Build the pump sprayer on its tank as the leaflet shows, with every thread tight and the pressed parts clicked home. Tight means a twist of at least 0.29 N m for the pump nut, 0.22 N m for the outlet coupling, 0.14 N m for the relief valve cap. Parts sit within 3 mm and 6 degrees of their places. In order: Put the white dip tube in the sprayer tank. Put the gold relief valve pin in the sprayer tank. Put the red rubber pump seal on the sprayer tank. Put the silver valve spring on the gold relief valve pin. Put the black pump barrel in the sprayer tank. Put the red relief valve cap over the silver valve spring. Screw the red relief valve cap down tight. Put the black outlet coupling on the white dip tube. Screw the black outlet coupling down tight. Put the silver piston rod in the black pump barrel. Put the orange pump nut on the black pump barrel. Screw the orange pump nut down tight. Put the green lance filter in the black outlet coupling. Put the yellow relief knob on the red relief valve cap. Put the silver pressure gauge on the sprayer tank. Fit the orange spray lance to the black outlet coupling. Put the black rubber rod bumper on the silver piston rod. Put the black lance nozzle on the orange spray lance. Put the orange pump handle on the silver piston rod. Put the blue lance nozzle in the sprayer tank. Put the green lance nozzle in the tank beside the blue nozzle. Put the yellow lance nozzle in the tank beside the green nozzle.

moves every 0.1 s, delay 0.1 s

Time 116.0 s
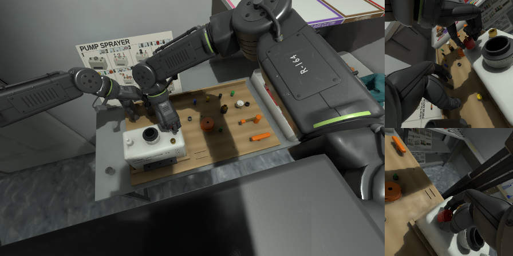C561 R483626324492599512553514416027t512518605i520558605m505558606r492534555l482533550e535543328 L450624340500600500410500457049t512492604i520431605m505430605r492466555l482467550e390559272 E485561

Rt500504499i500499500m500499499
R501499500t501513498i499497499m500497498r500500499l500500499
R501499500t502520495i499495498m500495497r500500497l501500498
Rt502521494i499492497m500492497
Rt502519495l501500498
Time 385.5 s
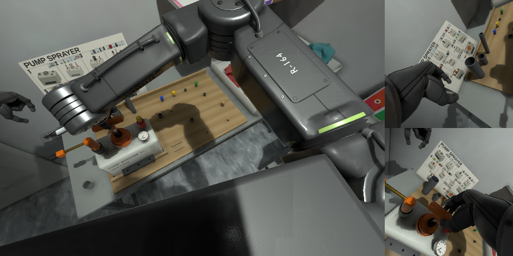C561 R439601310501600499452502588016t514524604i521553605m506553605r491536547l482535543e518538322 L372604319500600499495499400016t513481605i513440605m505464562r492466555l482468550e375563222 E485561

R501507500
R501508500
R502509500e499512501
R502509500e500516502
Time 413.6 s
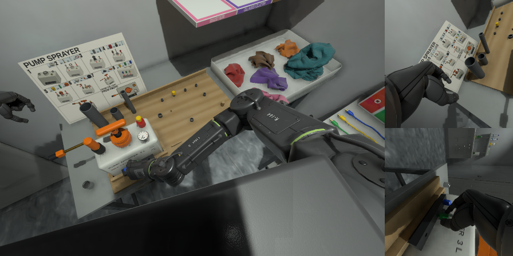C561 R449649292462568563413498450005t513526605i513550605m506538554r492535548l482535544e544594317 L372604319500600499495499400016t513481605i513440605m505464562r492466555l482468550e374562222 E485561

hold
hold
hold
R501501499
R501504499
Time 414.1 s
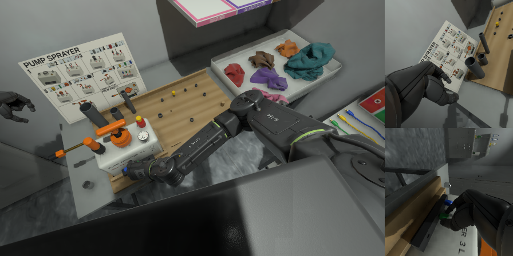C561 R449650292462568563413498450005t513526605i513550605m506538554r492535548l482535544e544594316 L372604319500600499495499400016t513481605i513440605m505464562r492466555l482468550e374562222 E485561

hold
hold
hold
hold
Rt501504499i500497499
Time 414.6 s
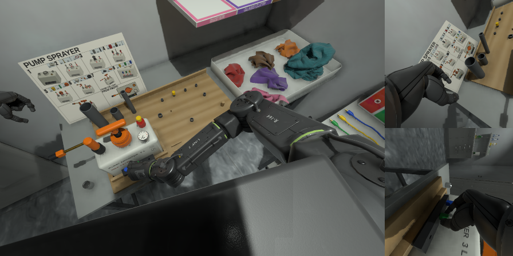C561 R449651292462568563413498450005t513526605i513550605m506538554r492535548l482535544e544595316 L372604319500600499495499400016t513481605i513440605m505464562r492466555l482468550e374562222 E485561

Rt501500500i500499500
Rt500499500i500501500
Rt500498500i500501500
Rt500498500i500502500
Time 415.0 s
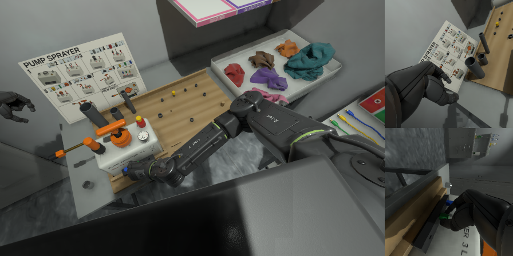C561 R449651292462568563413498450007t513525605i513552606m506538555r492535548l482535544e544595316 L372604319500600499495499400016t513481605i513440605m505464562r492466555l482468550e374562222 E485561

Rt500497500i500503500
Rt500494500i500507500m500500502r500499502l500500501
Rt500495500r500498503
Rm500498504r500499505l501498503
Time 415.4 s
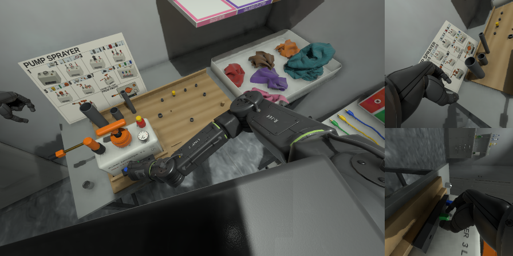C561 R449651292462568563413498450015t513520605i513558606m506538556r492534550l482535545e544595316 L372604319500600499495499400016t513481605i513440605m505464562r492466555l482468550e374562222 E485561

Rm499499506l500499503
hold
Ri499500500r500500502l500500501
R501493500l500500501
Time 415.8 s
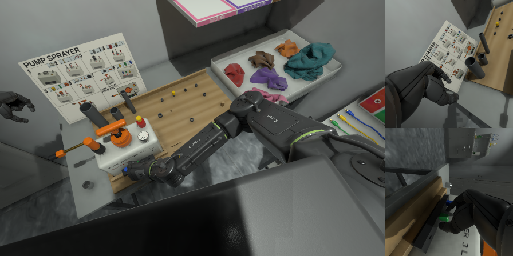C561 R449651292462568563413498450017t513519605i513560606m505537562r492534554l482533547e544595316 L372604319500600499495499400016t513481605i513440605m505464562r492466555l482468550e374562222 E485561

R502482499l500500501
R512470501500502500500r500500501l500500501e506483512
R529462503500505500500m500500501l501499502e520479515
R545459512500507500500e536475516
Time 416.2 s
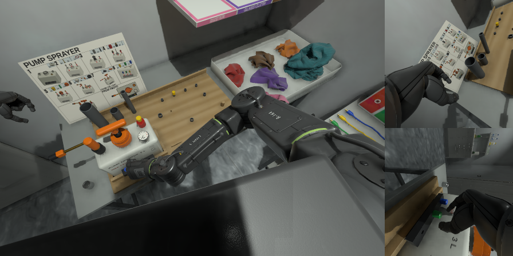C561 R453642293463568564412498452017t513518605i512560606m505537562r492534555l482533549e547590319 L372604319500600499495499400016t513481605i513440605m505464562r492466555l482468550e375562222 E485561

R554461524499508499500e551470515
R553466539500508499500e558464513
R547472553500509499500e557459509
R539478564500508500500
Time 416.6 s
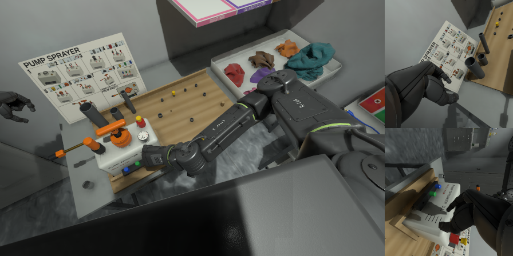C561 R470630305470568567408499460017t513518605i512560606m505536562r492534556l482532550e565579324 L372604319500600499495499400016t513481605i513440605m505464562r492466555l482468550e374562222 E485561

R531483571500508500500
R523489575500507500500
R516494576500507500500e518470501
R510498577500506500500t499501500e506476503
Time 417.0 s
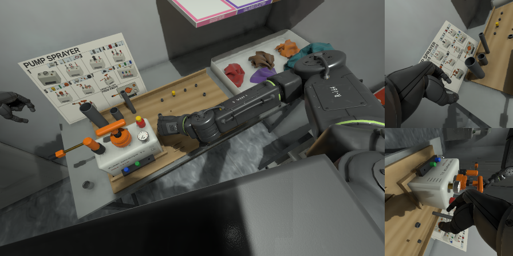C561 R479626331476569568405499468017t513518605i512560606m505536562r492534556l482532550e578566324 L372604319500600499495499400016t513481605i513440605m505464562r492466555l482468550e374562222 E485561

R506502577500506499500
R502507577500506499500
R500511576500505500500
R497517575500505500500
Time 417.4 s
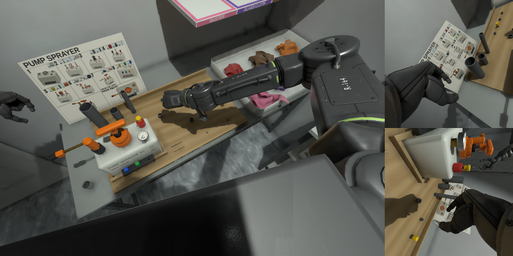C561 R480628358481569570403499475016t512519605i512560606m505536562r492534556l482532550e576561326 L372604319500600499496499400016t513481605i513440605m505464562r492466555l482468550e374562222 E485561

R496523574500505500500
R494533569500505500500
R494543561501504500500
R494549546501503500500
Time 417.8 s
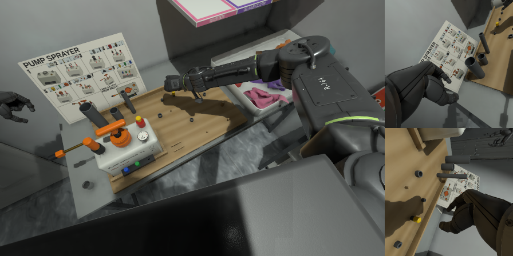C561 R478638383485570570402499480016t512519605i512560606m505536562r492534556l482532550e562566328 L372604319500600499496499400016t513481605i513440605m505464562r492466555l482468550e374562221 E485561

R497550529501503500500
R499539513
R501524503
hold
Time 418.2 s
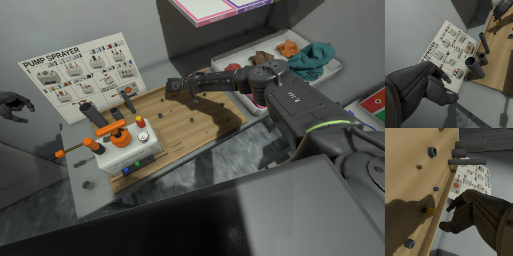C561 R477652392487570570402499482016t512519605i512560606m505536562r492534556l482532550e551578325 L372604319500600499495499400016t513481605i513440605m505464562r492466555l482468550e374562221 E485561

hold
hold
hold
hold
R501506498
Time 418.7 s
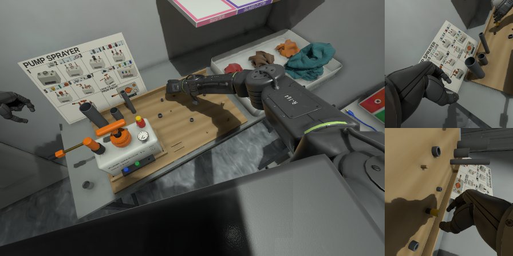C561 R477653391487569571402499483016t512519605i512560606m505536562r492534556l482532550e551579325 L372604319500600499495499400016t513481605i513440605m505464562r492466555l482468550e374562221 E485561

R501512497500500499500
R500516498
R500515499
R501511499
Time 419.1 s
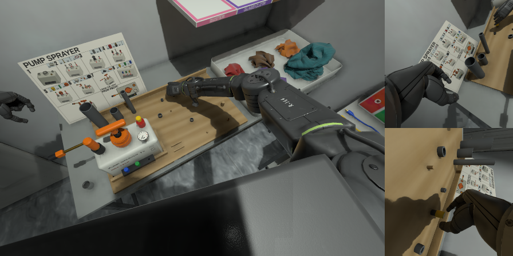C561 R477659391488570571402500482016t512519605i512560606m505536562r492534556l482532550e548583323 L372604319500600499495499400016t513481605i513440605m505464562r492466555l482468550e374562221 E485561

hold
hold
R501499498
hold
Rt500504500i500495500
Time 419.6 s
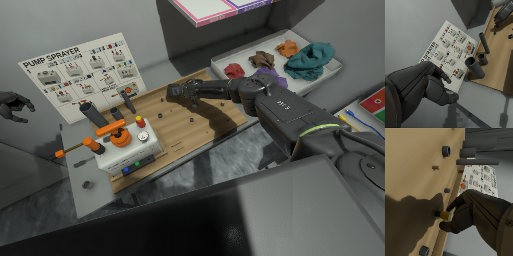C561 R476660391488570571402500483016t512519605i512560606m505536562r492534556l482532550e547584322 L372604319500600499495499400016t513481605i513440605m505464562r492466555l482468550e374562221 E485561

Rt500506500i500493500
Ri500493500
Rt500505500i501493500
Rt500505500i501493500
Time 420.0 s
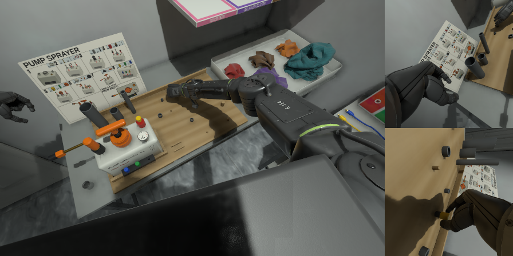C561 R476660391488570571402500483008t512525605i513553606m505536562r492534556l482532550e547584322 L372604319500600499495499400016t513481605i513440605m505464562r492466555l482468550e374562221 E485561

Rt500501499i500496499
Rt501506498i501493497m500500499r500500499
Rt501511497i502489496m500500497r500500497l500500498
R502498499t501514496i502487496
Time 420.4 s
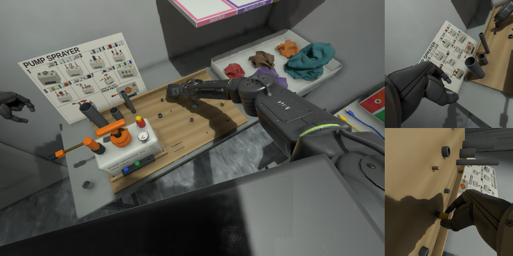C561 R476660391488570571402500483006t513525605i513551606m505537562r492534555l482532550e547584322 L372604319500600499495499400016t513481605i513440605m505464562r492466555l482468550e374562221 E485561

R502494499t501513496i502488496m500500497l501500498
R501489499i502487495m500500497r500500498l501501498
R501486499r500500498
R501485499m500500497r500500498l500500498
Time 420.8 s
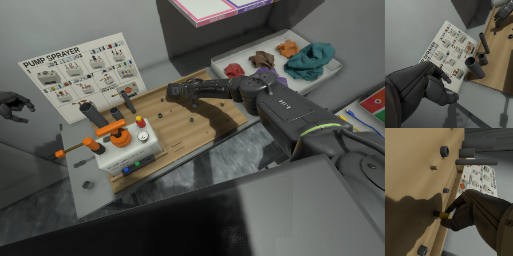C561 R476658391488570571402500483005t513526604i513550606m505537558r492534552l483533547e549582323 L372604319500600499495499400016t513481605i513440605m505464562r492466555l482468550e374562221 E485561

R501489499
Ri502488496m500500497r500500498l500500498
hold
hold
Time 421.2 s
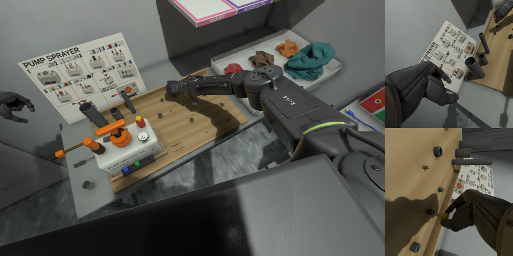C561 R476654391488569571402500483005t513526604i513550605m505537555r492534550l482533545e550580325 L372604319500600499495499400016t513481605i513440605m505464562r492466555l482468550e374562221 E485561

Rt501513496m500500498r500501498l500501499
hold
R502496494500499500500t501511497i502489497m500501498l500501499
R504491485500496500500t501510497i501490497r499501499l500501499
R507487470500494500500t501509498i501491497
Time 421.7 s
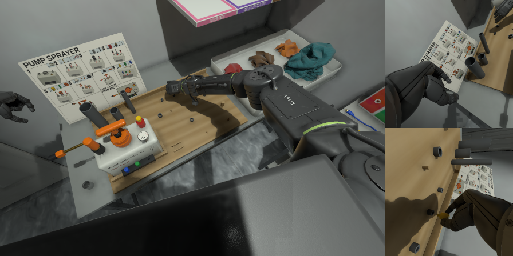C561 R476654390487570571402501482005t512526604i513551606m505538553r492535548l482534544e552579325 L372604319500600499495499400016t513481605i513440605m505464562r492466555l482468550e374562221 E485561

R510486455499493500500
R512486444499493500500t501508498i501492497m500500501r500501500
R513486438499493500500
R512487436500494500500i501493498
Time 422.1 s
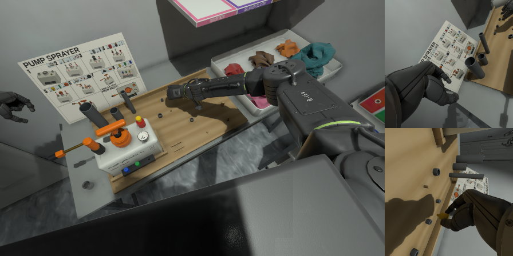C561 R479649375482570569403501474006t512526605i513550605m505538553r491535548l482535543e567575324 L372604319500600499495499400016t513481605i513440605m505464562r492466555l482468550e374562221 E485561

R511489436499494500500l500500501
R509490436499494500500m500499501e528499491
R507491436499494500500r500500501e523501491
R504492435499494500500e517504491
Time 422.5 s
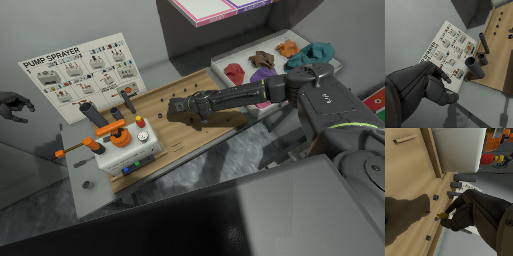C561 R483645350477570567406501467005t512526605i513551606m505537554r491536548l482535544e578575321 L372604319500600499495499400016t513481605i513440605m505464562r492466555l482468550e374562222 E485561

R501493434499494500500e511507492
R497493435500494500500e506510493
R494494435500494500500e500512495
R489493437500494500500
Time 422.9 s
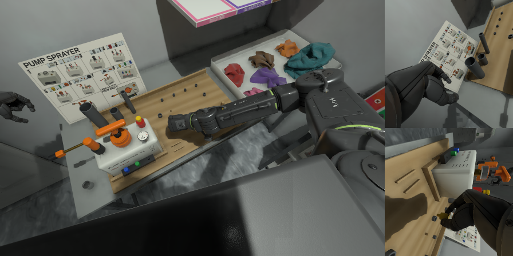C561 R482642327473570565408501460005t512526605i513551606m505537554r492536549l482535544e582579318 L372604319500600499495499400016t513481605i513440605m505464562r492466555l482468550e374562222 E485561

R484494438499493500500
R477495441499492500500
R470497445499492500500
R461501455499494500500
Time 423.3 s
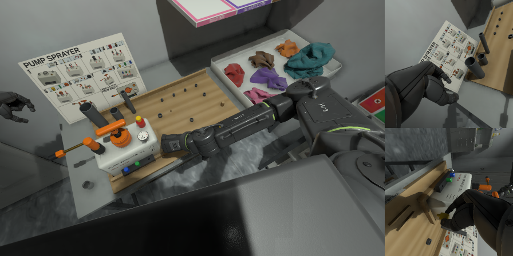C561 R475641309468571563411501454005t512526604i513551606m505537554r492536549l482535544e574585318 L372604319500600499495499400016t513481605i513440605m505464562r492466555l482468550e374562222 E485561

R454505468e446519502
R458510481500498500500
R470514492
R485514498
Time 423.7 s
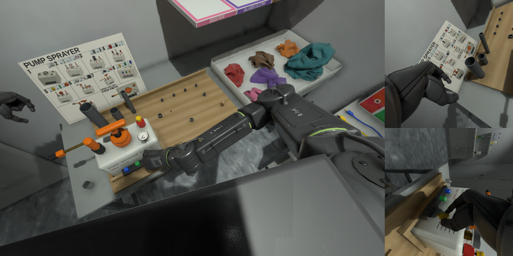C561 R460644298466571561414501450005t512526604i513551606m505537554r492536549l482535544e558592318 L372604319500600499496499400016t513481605i513440605m505464562r492466555l482468550e375562222 E485561

hold
hold
hold
hold
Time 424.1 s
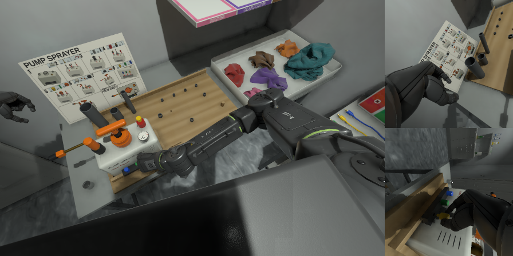C561 R458646298465571561414501449005t512526604i513551606m505537554r492536549l482535544e556593317 L372604319500600499495499400016t513481605i513440605m505464562r492466555l482468550e374562222 E485561

R502502500500500502500
R503503500500500504500
R504505500
R503505500
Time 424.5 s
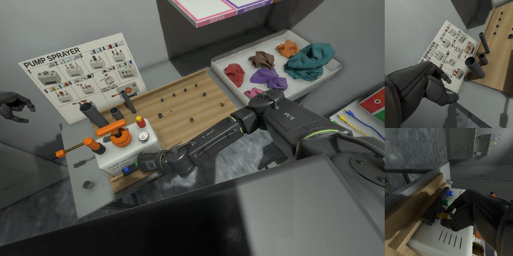C561 R458647298463570561414498449005t512526604i513551606m505537554r492536549l482535544e558595316 L372604319500600499495499400016t513481605i513440605m505464562r492466555l482468550e374562222 E485561

R502506500
R501505499
hold
hold
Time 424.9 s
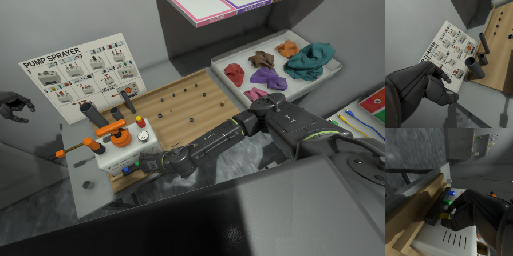C561 R458649298463570561414498449005t512526604i513551606m505537554r492536549l482535544e559596315 L372604319500600499495499400016t513481605i513440605m505464562r492466555l482468550e374562222 E485561

hold
R502503499
R502505499
hold
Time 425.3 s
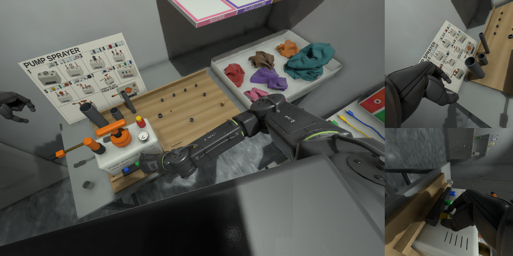C561 R459650298463570561414498449005t512526604i513551606m505537554r492536549l482535544e559596315 L372604319500600499495499400016t513481605i513440605m505464562r492466555l482468550e374562222 E485561

R501502499
hold
hold
Rt501504499i500496499
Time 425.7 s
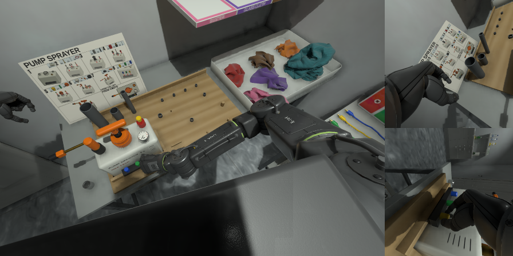C561 R459651298463570561414498449005t512526604i513551606m505537554r492536549l482535544e559597315 L372604319500600499495499400016t513481605i513440605m505464562r492466555l482468550e374562222 E485561

Rt501500500i500500501
Rt500499500i500501500
Rt500498500i500501500
Rt500498500i500502499
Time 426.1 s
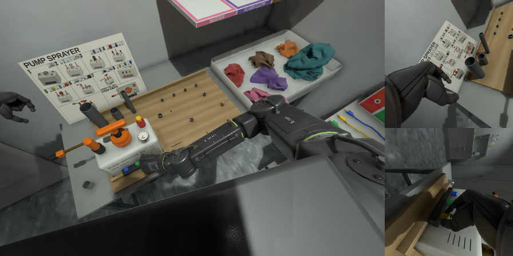C561 R459651298463570561414498449008t512524605i513553606m505537554r492536549l482535544e559597315 L372604319500600499495499400016t513481605i513440605m505464562r492466555l482468550e374562222 E485561

Rt500497500i499503499
Rt500494500i499507499m500499502r500499502l500500501
Rt501496500i500506500m500500504r500498503l501498504
Ri500504500m500500503r500499502
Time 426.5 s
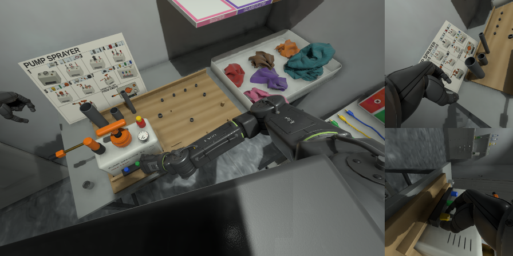C561 R459651298463570561414498449015t512520605i512558605m505536556r492535550l482534545e559597314 L372604319500600499495499400016t513481605i513440605m505464562r492466555l482468550e374562222 E485561

Rm500500502r500500502l500500503
R501494500m500500502r500500502l500500501
R502485499l500500501
R506479499496500498500i500499500m500500502r500500502l501499502
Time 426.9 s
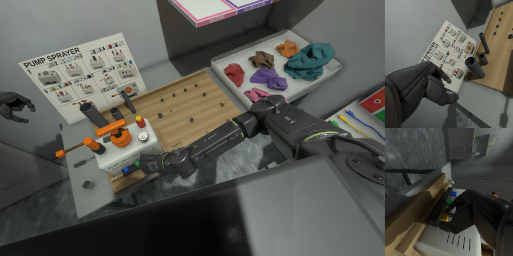C561 R459648298463570561414498449016t513519605i513560605m505536559r492534553l482533548e559596315 L372604319500600499495499400016t513481605i513440605m505464562r492466555l482468550e374562222 E485561

R513477500489500494500m500500502r500500502l500500501
R522480500482500489500l500500501
R531485501477500486500m500500502e510450526
R538489500474500484500m500500502r500500501
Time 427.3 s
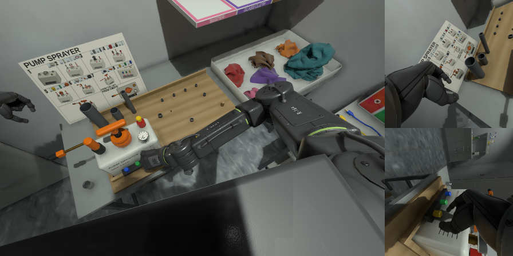C561 R465643298471583547414498449015t513519605i513559605m505536561r492534555l482533550e561584322 L372604319500600499495499400016t513481605i513440605m505464562r492466555l482468550e374562222 E485561

R542491500473500483500
R546492499473500483500
R549493499473501484500
R547494499476501486500e508442508
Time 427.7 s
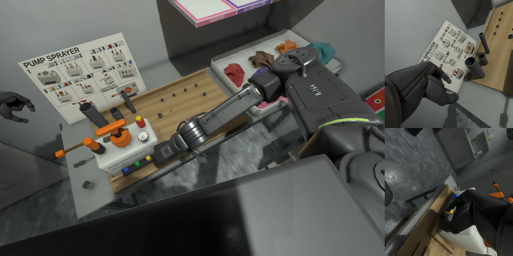C561 R483640296491598515414499450015t513519605i513559605m505536562r492534555l482533550e566564328 L372604319500600499495499400016t513481605i513440605m505464562r492466555l482468550e374562222 E485561

R540494500481501488500e505454504
R529496500487501492500
hold
hold
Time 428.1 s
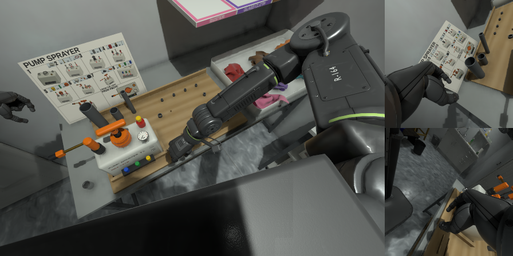C561 R492639296499600501413499451015t513519605i513559605m505536562r492534555l482533550e569552329 L372604319500600499495499400016t513481605i513440605m505464562r492466555l482468550e374562222 E485561

R502500499
hold
hold
hold
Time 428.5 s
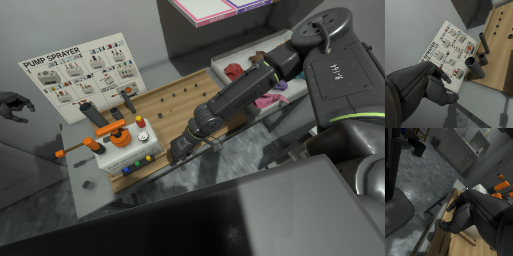C561 R493639296500600500413500451015t513519605i513559605m505536562r492534555l482533550e569551329 L372604319500600499495499400016t513481605i513440605m505464562r492466555l482468550e374562222 E485561

hold
hold
hold
hold
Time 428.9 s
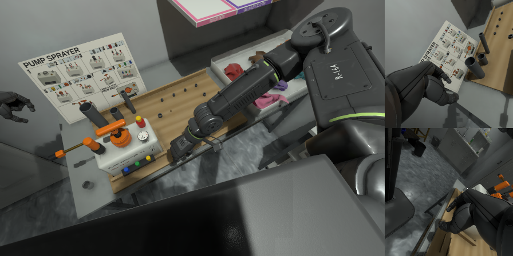C561 R493639296500600500413500451015t513519605i513559605m505536562r492534555l482533550e568551329 L372604319500600499495499400016t513481605i513440605m505464562r492466555l482468550e374562222 E485561

hold
hold
hold
hold
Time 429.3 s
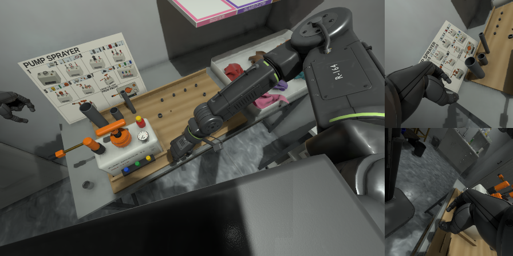C561 R493639296500600500413500451015t513519605i513559605m505536562r492534555l482533550e568551329 L372604319500600499495499400016t513481605i513440605m505464562r492466555l482468550e374562222 E485561

done
